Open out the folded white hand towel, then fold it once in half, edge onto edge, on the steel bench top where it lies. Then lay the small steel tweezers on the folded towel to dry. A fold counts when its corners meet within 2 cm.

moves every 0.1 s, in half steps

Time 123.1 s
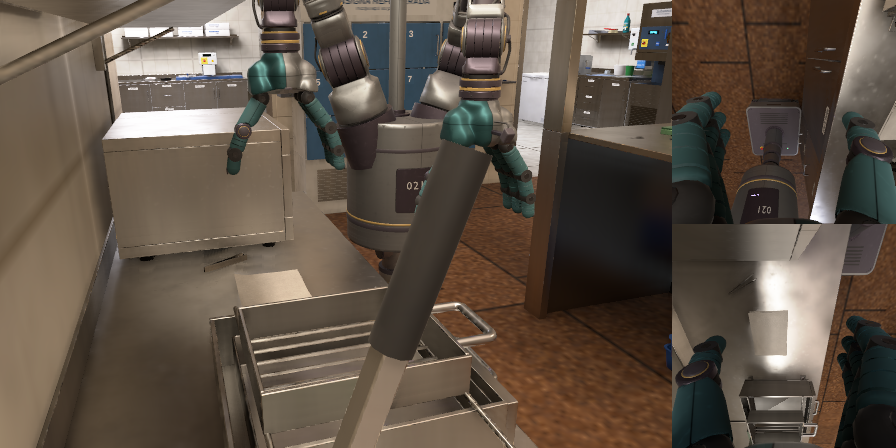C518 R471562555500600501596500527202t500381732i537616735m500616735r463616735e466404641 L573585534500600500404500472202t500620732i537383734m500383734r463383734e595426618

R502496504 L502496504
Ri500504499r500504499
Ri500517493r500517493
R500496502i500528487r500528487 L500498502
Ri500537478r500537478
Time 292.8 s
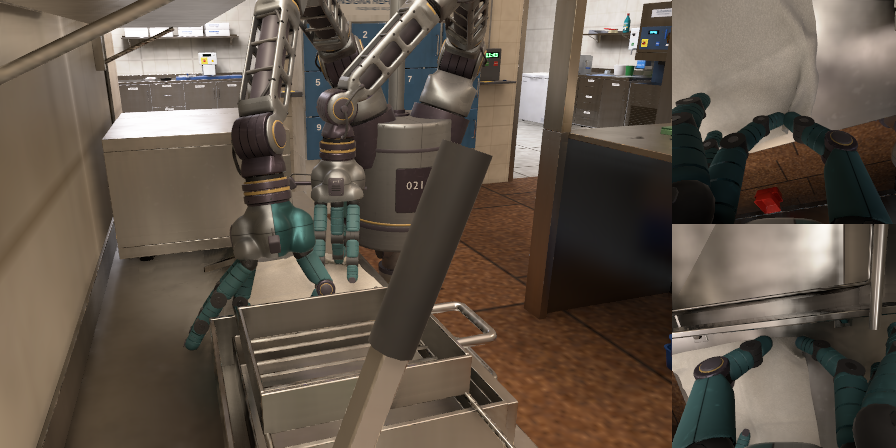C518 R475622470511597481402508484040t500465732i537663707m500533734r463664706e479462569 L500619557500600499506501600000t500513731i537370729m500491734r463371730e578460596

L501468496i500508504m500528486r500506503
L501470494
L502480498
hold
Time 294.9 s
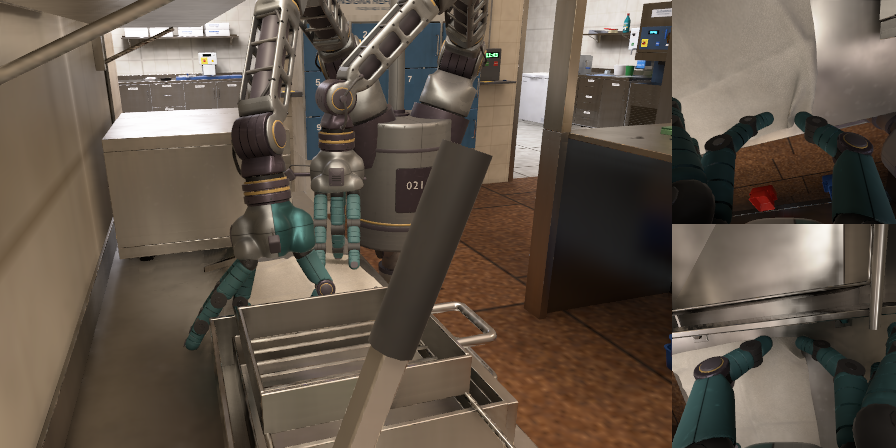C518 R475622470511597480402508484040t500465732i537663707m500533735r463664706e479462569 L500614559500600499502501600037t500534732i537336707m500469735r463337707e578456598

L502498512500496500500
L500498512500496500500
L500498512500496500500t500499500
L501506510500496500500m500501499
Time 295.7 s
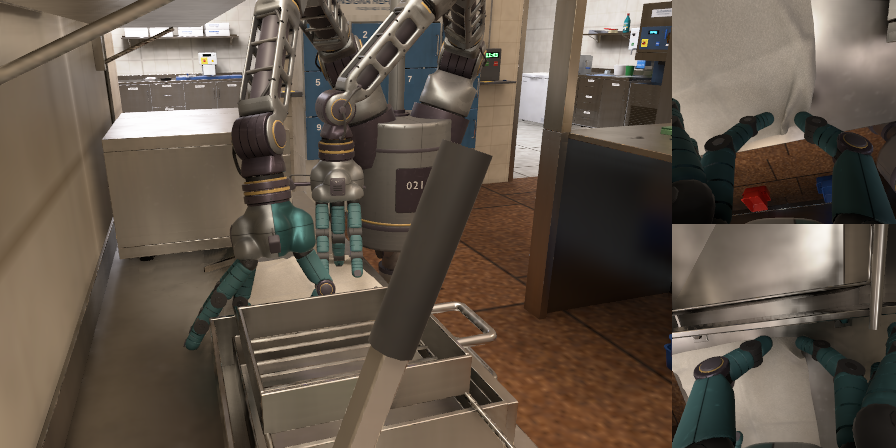C518 R475622470511597480402508484040t500465732i537663707m500533735r463664706e479462569 L500621561501600500498500600035t500533732i537336707m500470735r463336707e575459598

L502512502
Lt500500501
hold
hold
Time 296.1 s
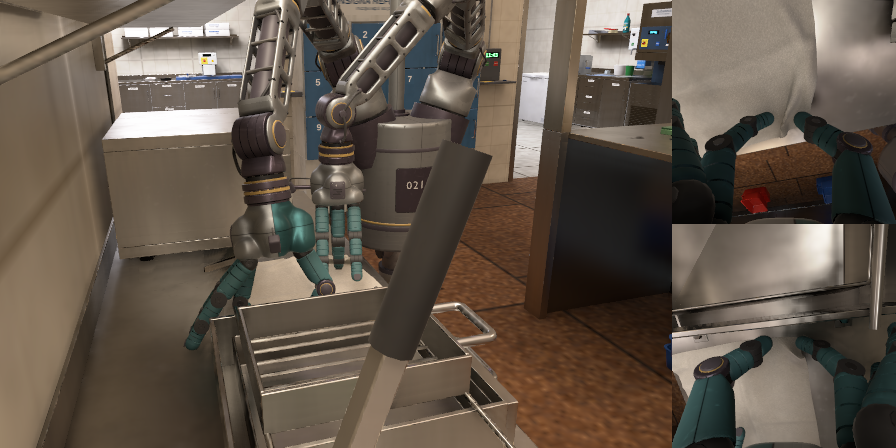C518 R475622470511597480402508484040t500465732i537663707m500533735r463664706e479462569 L500622562500600500498500600034t500532731i537336707m500470735r463336707e575460597

L504504499t500501501m500501500
L504504498498500500500t500496499i500503503m500509497r500503502
L503504496t500490497i500509508m500518494r500510508
Lt500483494i500510508m500526490r500510508
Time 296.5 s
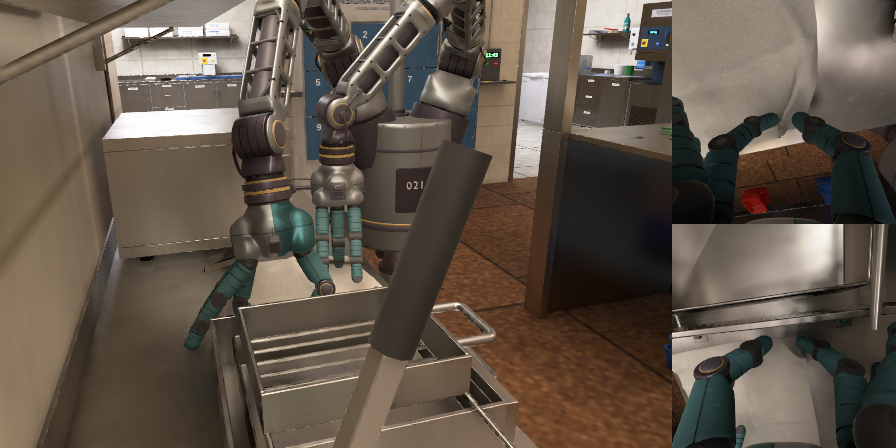C518 R475622470511597480402508484040t500465732i537663707m500533735r463664706e479462569 L500622561500600500498500600016t500526730i537341711m500482731r463342711e575461597

L502502498t500484495i500511509m500522492r500510508
L502500498t500505503i500493493m500490505r500492494
L502498498t500508504i500490492m500488507
L502498498t500500501i500496497m500500502r500497497
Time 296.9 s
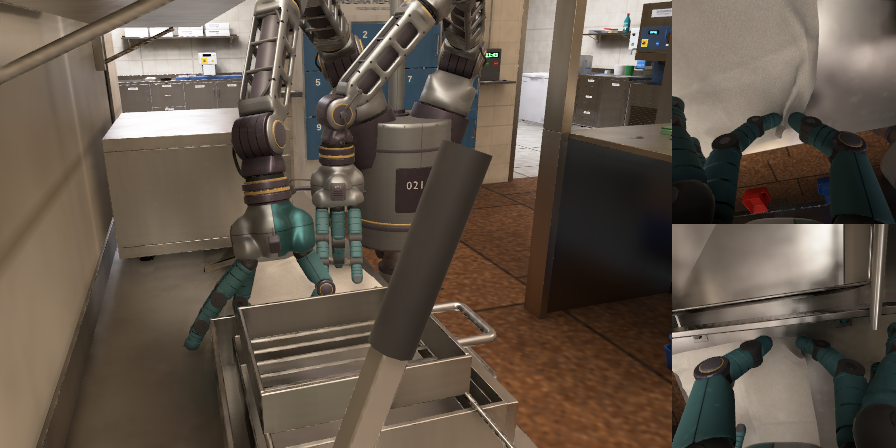C518 R475622470511597480402508484040t500465732i537663707m500533735r463664706e479462569 L500622560500600500498500600013t500523729i537338708m500482733r463337708e575461597

L502500498t500491497i500510508m500518493r500506505
L502502498t500487496i500510508m500524490r500510508
L504500498t500488496i500510508r500510508
L504500498i500511507m500516493r500510508
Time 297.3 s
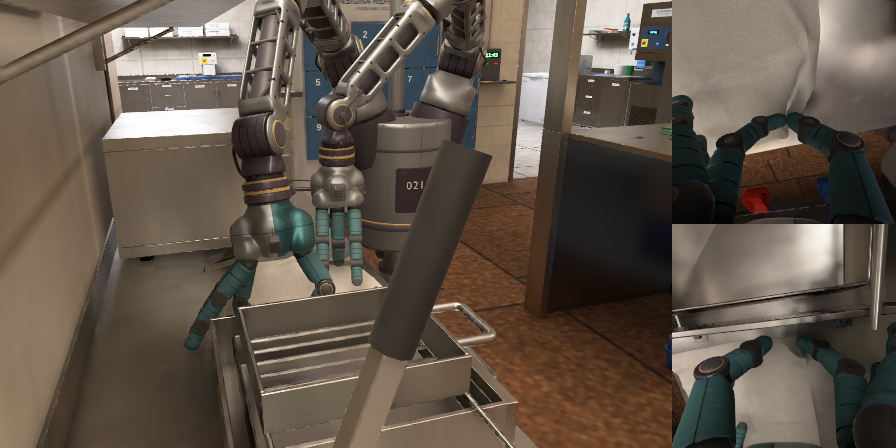C518 R475622470511597480402508484040t500465732i537663707m500533735r463664706e479462569 L500623559500600500498500600000t500519728i537349718m500491730r463349717e575461596

L502500498t500489496i500511507r500511507
Li500511507r500511507
Li500511506m500517493r500508505
Li500511506r500510506
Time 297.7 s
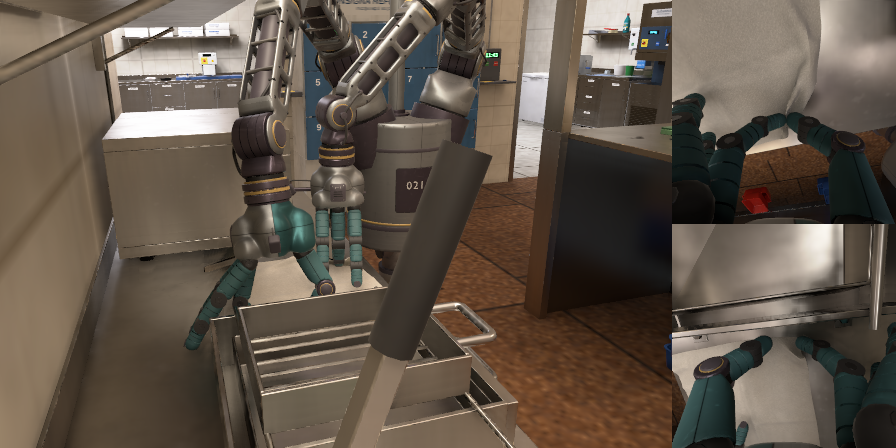C518 R475622470511597480402508484040t500465732i537663707m500533735r463664706e479462569 L500623559500600500498500600000t500519729i537364727m500492730r463360725e575461596

Lt500488496i500509505
L502500502i500508504
L502498500m500517492r500504502
L501488494
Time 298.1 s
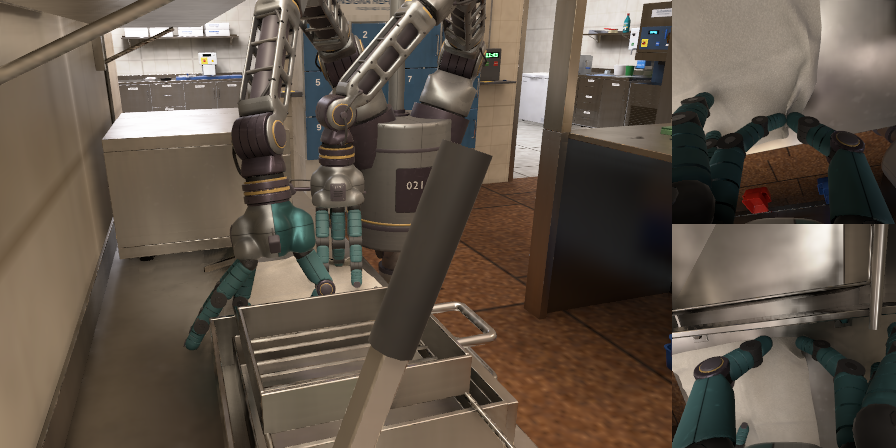C518 R475622470511597480402508484040t500465732i537663707m500533735r463664706e479462569 L500622558500600500498500600000t500519729i537373732m500492730r463368730e575461596

L502476488t500487496i500503501m500518492r500503501e511506495
L502464484t500487495
L502462484r500503501
L500460486t500487495m500519491r500504501
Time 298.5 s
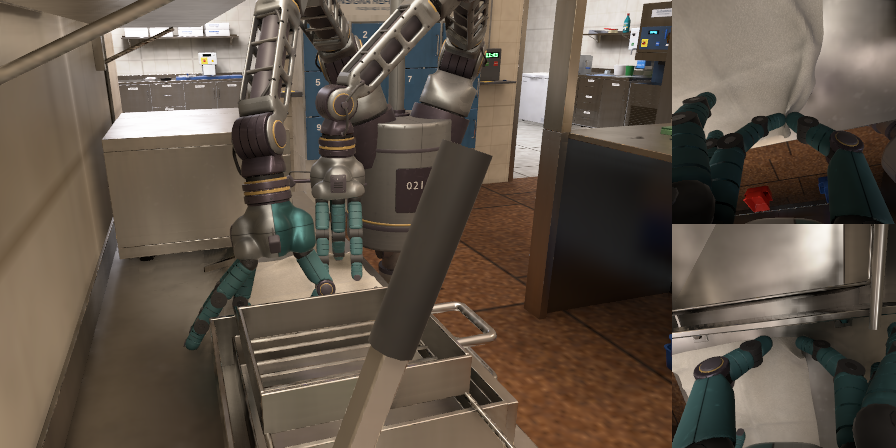C518 R475622470511597480402508484040t500465732i537663707m500533735r463664706e479462569 L500616555500600499498501600000t500518730i537376732m500491731r463372731e577460597

L502464486
L503474492r500503501
Lm500520491
hold
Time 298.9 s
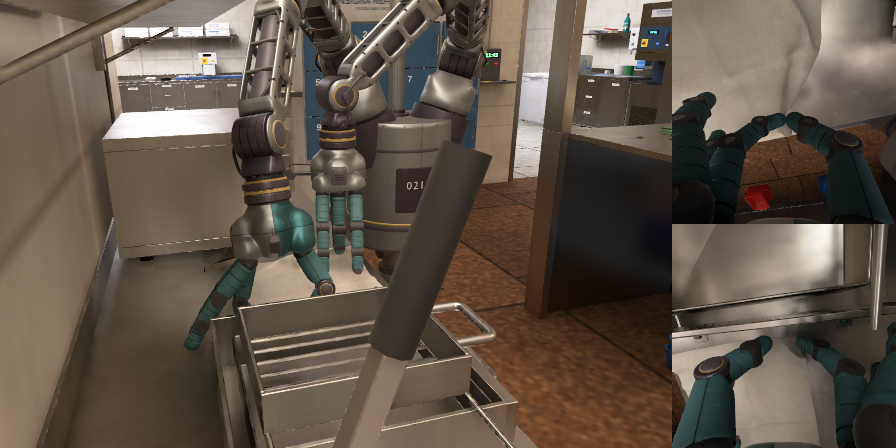C518 R475622470511597480402508484040t500465732i537663707m500533735r463664706e479462569 L500612553500600500498500600000t500518730i537376732m500491731r463376732e579458597

L500498502t500486495
hold
Lt500486494
Lt500486494m500521490
L501490504
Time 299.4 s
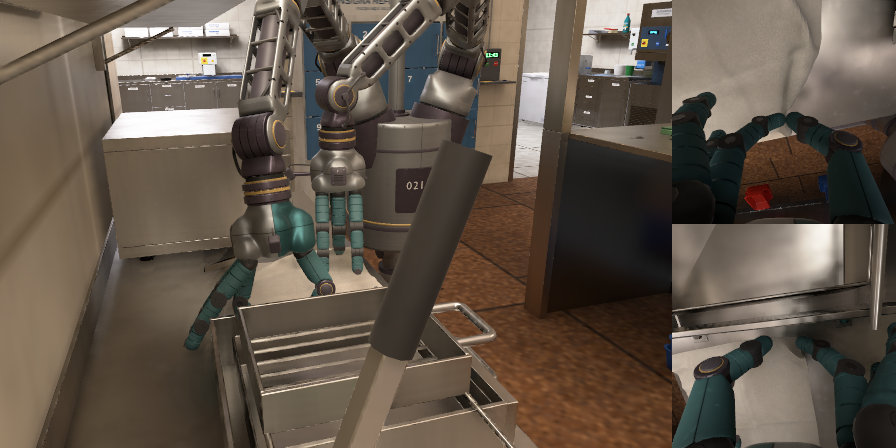C518 R475622470511597480402508484040t500465732i537663707m500533735r463664706e479462569 L500612553500600500498500600000t500518730i537376732m500491732r463376732e579458597

L499478506
L499468508
L499464508
L499472506
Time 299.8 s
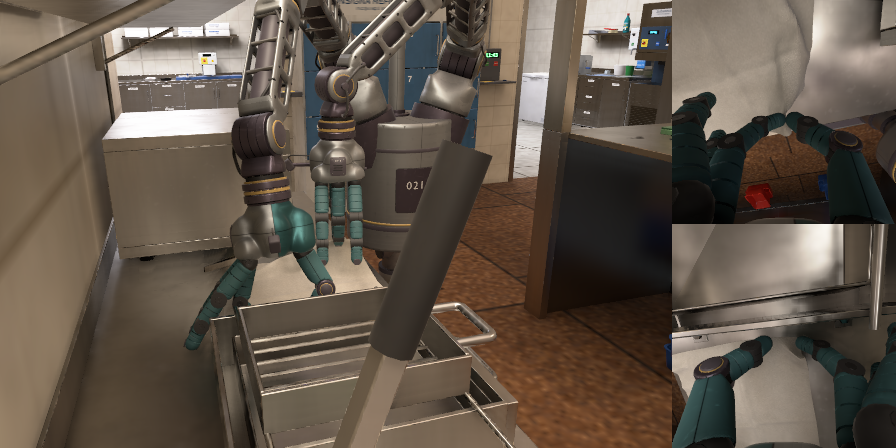C518 R475622470511597480402508484040t500465732i537663707m500533735r463664706e479462569 L500606554500600499498501600000t500518730i537376732m500491732r463376732e580454599

L501486506
hold
hold
hold
hold
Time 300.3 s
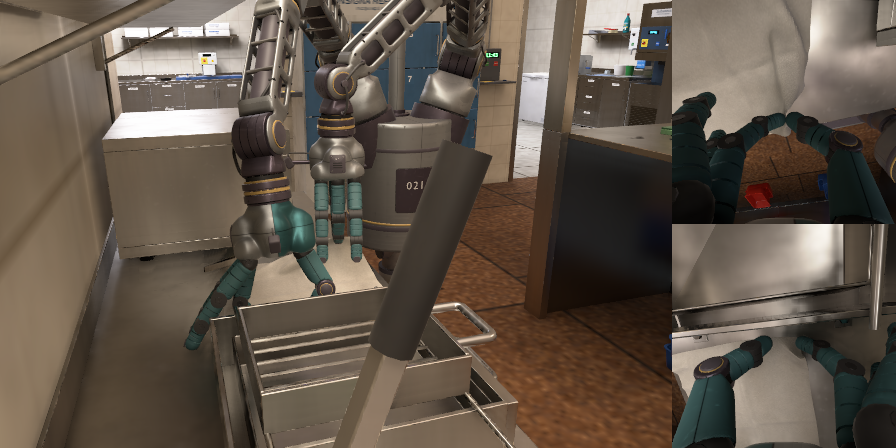C518 R475622470511597480402508484040t500465732i537663707m500533735r463664706e479462569 L500606554500600499498501600000t500518730i537376732m500491732r463376732e580454599

L499506492
L495516480
L495522474
L495520474498500500500
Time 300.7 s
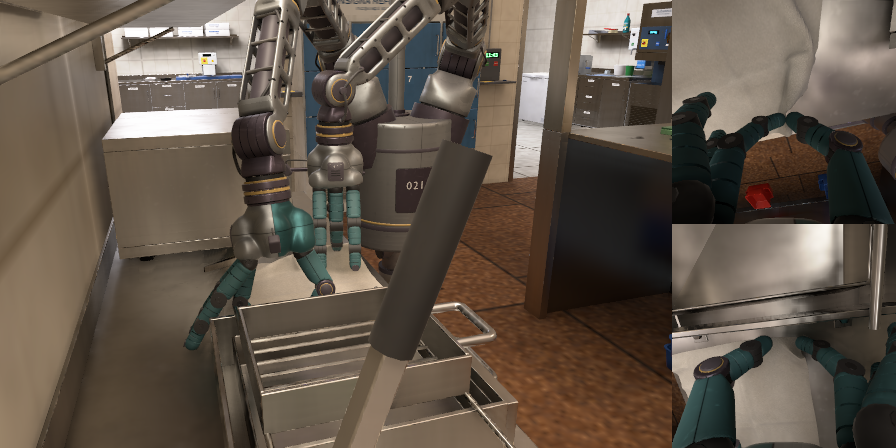C518 R475622470511597480402508484040t500465732i537663707m500533735r463664706e479462569 L499610550500600500498500600000t500518730i537376732m500491732r463376732e578458597

L495518474494500501500
L495516474
L493514477492500501500
L495514476492500501500
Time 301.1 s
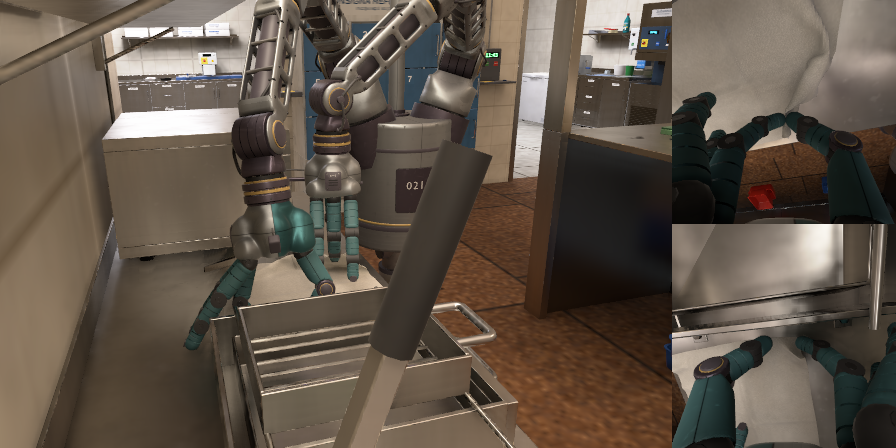C518 R475622470511597480402508484040t500465732i537663707m500533735r463664706e479461569 L497614544500600497498503600000t500518730i537376732m500491732r463376732e575462596

L496508486
hold
hold
hold
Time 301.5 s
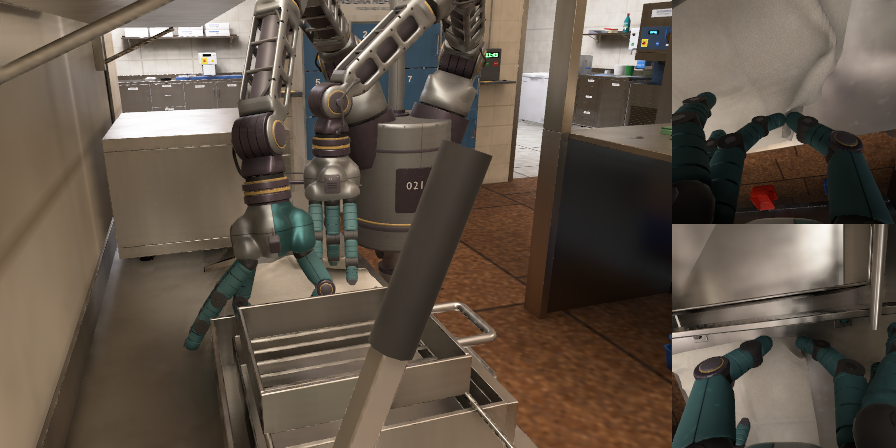C518 R475622470511597480402508484040t500465732i537663707m500533735r463664706e479461569 L497615543500600495498505600000t500518730i537376732m500491732r463376732e574463596

hold
L508482515500486500500e506494501
L514468530500472500500
L517458538500466502500
